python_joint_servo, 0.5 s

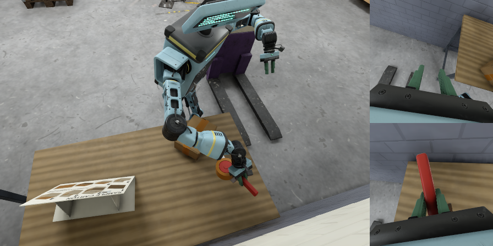R joints 101 58 -101 85 57 -55 64, 625 -453 185, 55 -21 -81, -38 -93 -1, 22. L joints 99 77 -78 131 79 -58 22, 449 261 315, 52 -38 -76, -58 -81 0, 36. Torso joints 485. Base. Camera 469 -850 1115, -26 47 -84, 83 56 5
right.servo_j([1.769, 1.010, -1.754, 1.478, 0.991, -0.959, 1.110])
right.gripper.move(0.022)
left.servo_j([1.736, 1.337, -1.366, 2.278, 1.382, -1.006, 0.383])
left.gripper.move(0.036)
torso.move(0.485)
base.move(0.000, 0.000, 0.000)

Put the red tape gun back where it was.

right.servo_j([1.669, 0.860, -1.780, 1.173, 1.302, -0.954, 0.861])
right.gripper.move(0.000)
left.servo_j([1.736, 1.341, -1.366, 2.282, 1.382, -1.005, 0.383])
